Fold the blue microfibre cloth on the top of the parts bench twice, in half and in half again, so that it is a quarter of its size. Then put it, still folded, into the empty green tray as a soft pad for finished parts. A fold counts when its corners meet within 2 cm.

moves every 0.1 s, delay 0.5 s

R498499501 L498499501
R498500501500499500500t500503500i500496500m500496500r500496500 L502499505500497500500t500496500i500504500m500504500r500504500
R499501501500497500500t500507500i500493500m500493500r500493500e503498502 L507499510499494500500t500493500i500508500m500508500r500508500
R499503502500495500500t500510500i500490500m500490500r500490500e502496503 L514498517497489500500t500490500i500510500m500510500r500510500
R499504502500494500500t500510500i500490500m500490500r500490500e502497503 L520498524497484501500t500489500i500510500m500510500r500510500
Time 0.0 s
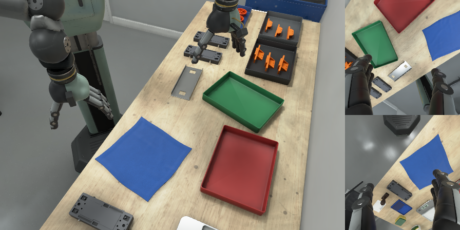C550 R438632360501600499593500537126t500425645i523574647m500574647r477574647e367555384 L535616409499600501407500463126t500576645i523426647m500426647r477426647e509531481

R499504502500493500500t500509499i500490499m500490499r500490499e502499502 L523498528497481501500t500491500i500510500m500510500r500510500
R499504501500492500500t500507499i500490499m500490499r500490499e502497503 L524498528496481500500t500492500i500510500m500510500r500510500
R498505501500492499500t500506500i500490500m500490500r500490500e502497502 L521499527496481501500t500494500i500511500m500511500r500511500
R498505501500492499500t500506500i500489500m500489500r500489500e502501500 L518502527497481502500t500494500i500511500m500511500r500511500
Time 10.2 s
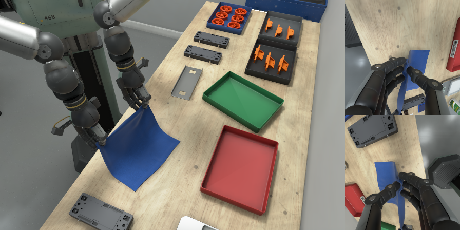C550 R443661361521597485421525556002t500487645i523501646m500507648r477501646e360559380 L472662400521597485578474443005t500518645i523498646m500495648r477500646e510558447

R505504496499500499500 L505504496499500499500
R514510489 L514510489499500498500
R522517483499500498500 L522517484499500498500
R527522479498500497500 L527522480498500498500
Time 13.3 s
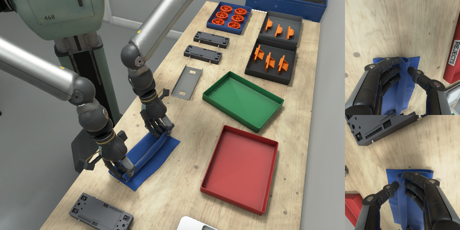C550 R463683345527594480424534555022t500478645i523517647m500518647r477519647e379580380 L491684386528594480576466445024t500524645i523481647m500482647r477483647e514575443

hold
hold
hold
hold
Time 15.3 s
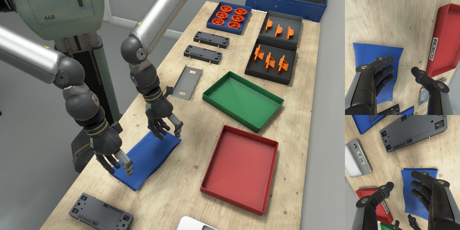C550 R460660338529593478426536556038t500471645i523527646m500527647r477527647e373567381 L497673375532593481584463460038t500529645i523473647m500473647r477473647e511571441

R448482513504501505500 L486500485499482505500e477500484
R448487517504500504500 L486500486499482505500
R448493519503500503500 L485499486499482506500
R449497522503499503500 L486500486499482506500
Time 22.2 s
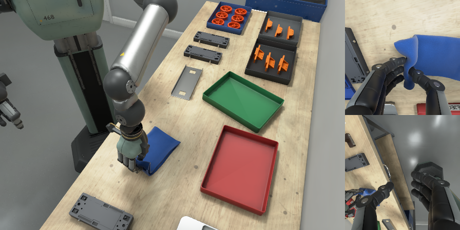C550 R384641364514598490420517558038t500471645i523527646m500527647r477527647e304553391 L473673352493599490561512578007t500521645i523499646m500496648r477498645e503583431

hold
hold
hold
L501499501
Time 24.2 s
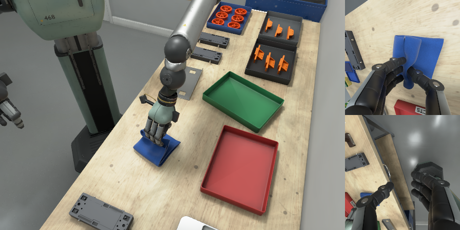C550 R385641364514598490420517558038t500471645i523527646m500527647r477527647e304553391 L487678374474591467557542570006t500519645i523499646m500496649r477498645e532593465

hold
hold
hold
L499499500
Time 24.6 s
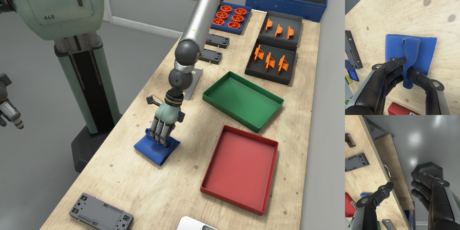C550 R384641364514599490420517558038t500471645i523527646m500527647r477527647e304553391 L489682376471588463555547569006t500519645i523499646m500496649r477498645e534596470

hold
hold
L499499501
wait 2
Lt500500499i500494500m500499498r500494501
Lt500506500i500481501m500487499r500483502
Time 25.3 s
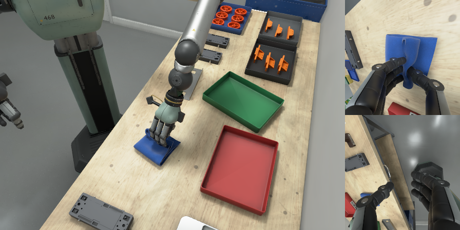C550 R384641364514598490420517558038t500471645i523527646m500527647r477527647e304553391 L489682375471588463555547569006t500519645i523499646m500496649r477498645e534596470

Lt500511500i500477500m500482498r500475501
Lt500511500i500483500m500478498r500480500
Lt500507500i500486500m500484499r500487500
Lm500491500r500494500
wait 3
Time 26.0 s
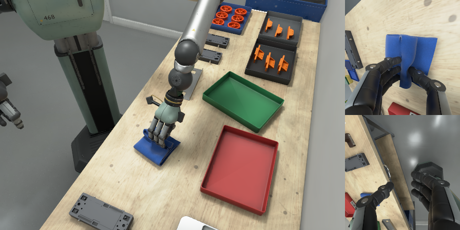C550 R384641364514598490420517558038t500471645i523527646m500527647r477527647e304553391 L489682375471588463555547569030t500527645i523479646m500480647r477477647e534596470

hold
hold
hold
L503498505502500498500
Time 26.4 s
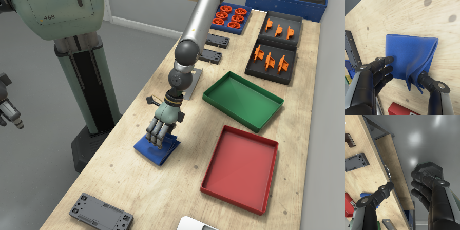C550 R384641364514598490420517558038t500471645i523527646m500527647r477527647e304553391 L489682375471588463555547569042t500531645i523471647m500471647r477471647e534596470

L507498511505500497500
L511497517507500495500
L513495519509500493500
L505489513511500491500
L494485505512500491500
L489485500510500492500
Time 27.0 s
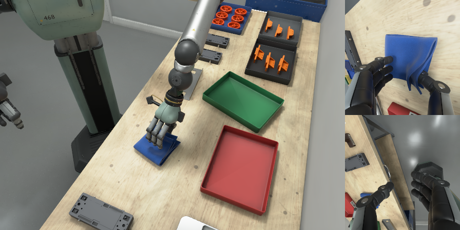C550 R384641364514599490420517558038t500471645i523527646m500527647r477527647e304553391 L490682377472590465556544570042t500531645i523471647m500471647r477471647e534595470

L489488498507500494500
L493492499
hold
hold
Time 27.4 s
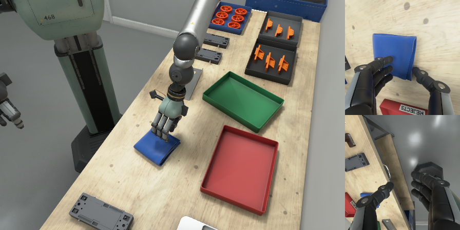C550 R385641364514599490420517558038t500471645i523527646m500527647r477527647e304553391 L493678383484597480561526575042t500531645i523471647m500471647r477471647e531589464

hold
L499511495e494503490
L498522490e492506486
L498524490e493511487
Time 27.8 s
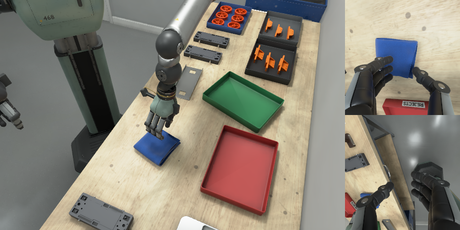C550 R384641364514598490420517558038t500471645i523527646m500527647r477527647e304553391 L490675382489598486562517577042t500531645i523471647m500471647r477471647e528586458

L499523494
L500517498
L501512501
L500508501
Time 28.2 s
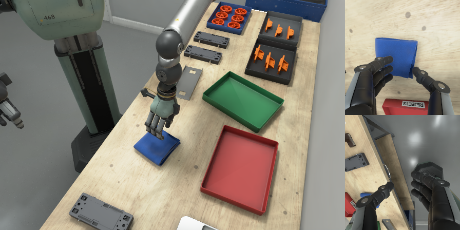C550 R384641364514598490420517558038t500471645i523527646m500527647r477527647e304553391 L490678381489598487562517577042t500531645i523471647m500471647r477471647e526587455

Lt500502501
Lt500503502
hold
L500506501t500502502i500502500m500502500r500502500
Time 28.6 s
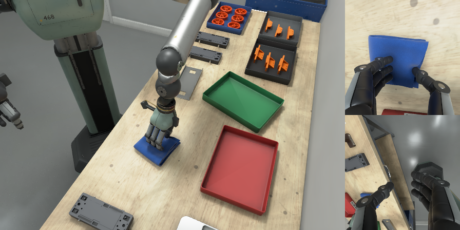C550 R384641364514598490420517558038t500471645i523527646m500527647r477527647e304553391 L490686378489598486562517577040t500529644i523471647m500471647r477471647e525591453

L500504501498501501500t500497501i500505500m500505500r500505500
L500502501497501502500
L500502501496500504500t500497501i500505500m500505500r500505500
L500503502496500504500t500497501i500505500m500505500r500505500
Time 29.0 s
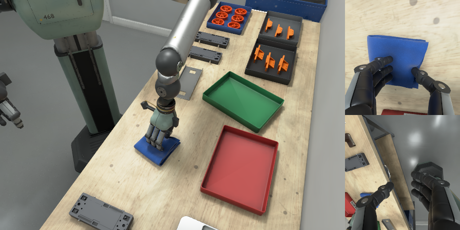C550 R384641364514598490420517558038t500471645i523527646m500527647r477527647e305553391 L490686378490599487562517577040t500529644i523471647m500471647r477471647e525591452

L500503502496500503500t500497501i500505500m500505500r500505500
L500503502496500503500t500497501i500505500m500505500r500506500
L500503502496500504500t500497501i500505500m500505500r500506500
L499503501496500504500t500497501i500505500m500506500r500506500
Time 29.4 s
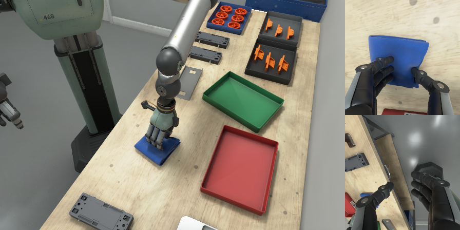C550 R384641364514598490420517558038t500471645i523527646m500527647r477527647e304553391 L490686378488598485562519576034t500526644i523474647m500475647r477475647e526592454

L500503502496500503500t500497501i500506500m500506500r500506500
L499503502496500503500t500497501i500506500m500506500r500506500
Lt500497501i500506499m500507499r500507499
L499503501498500502500t500497501i500507499m500508499r500507499
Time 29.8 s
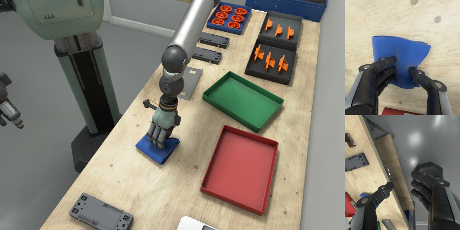C550 R384641364514598490420517558038t500471645i523527646m500527647r477527647e304553391 L490686378483596479561527575023t500521644i523480647m500480647r477481647e529593459

Lt500501501i500507499m500508499r500507499
Lm500508499r500507499
Lt500502500i500507499m500504498r500507499
Li500507499r500507499
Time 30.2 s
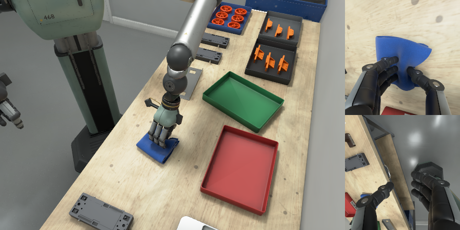C550 R384641364514598490420517558038t500471645i523527646m500527647r477527647e304553391 L490686378480595475559532574017t500518644i523484647m500483648r477485648e531594463

Li500507499r500508499
Li500507499r500508499
Lt500501501i500508499r500509499
L500503502i500508499m500502499r500504498
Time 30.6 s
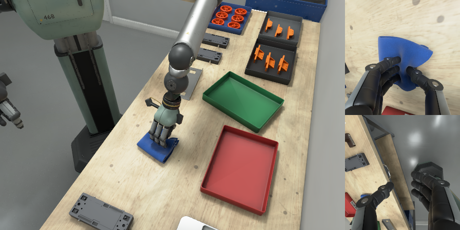C550 R384641364514598490420517558038t500471645i523527646m500527647r477527647e304553391 L490686378479594474559534573014t500518644i523489647m500486648r477490648e531595463

L500497502501500499500i500504498r500505497
L499489501503500498500t500496499i500505497m500504499r500507497
L497477499505500496500t500494498i500505497m500505499r500508497
L496465497507500495500
L494456496508500493500e483469475
L493453495509500492500e476463470
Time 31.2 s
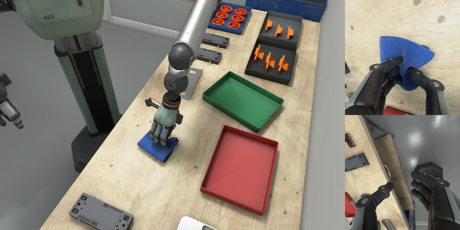C550 R384641364514598490420517558038t500471645i523527646m500527647r477527647e304553391 L490685378480595475559533573016t500520645i523493648m500487647r477494648e531594463

L494459496509500493500e474462473
L495467497507500495500e476465479
L498481499504500497500e485480488
Le493493494
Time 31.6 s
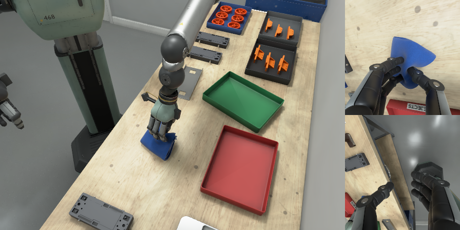C550 R384641364514599490420517558038t500471645i523527646m500527647r477527647e304553391 L489670377488598484562520576014t500520645i523494647m500489647r477497647e526585456

hold
hold
hold
hold
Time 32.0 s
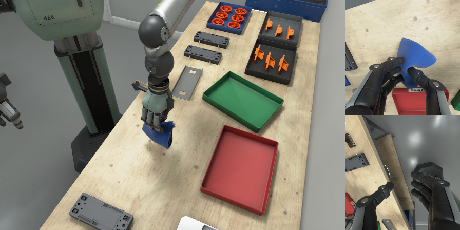C550 R384641364514598490420517558038t500471645i523527646m500527647r477527647e304553391 L487658375494600493563509577013t500520645i523494647m500489647r477498647e518571448

hold
hold
hold
hold
